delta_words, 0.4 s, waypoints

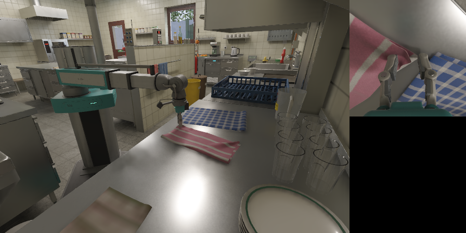R 13 357 747, 1 100 1, -12 -1 99, 28. Camera 376, -1 40 92, 100 3 0

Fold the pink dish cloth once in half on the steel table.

R up 70 tipaway 0
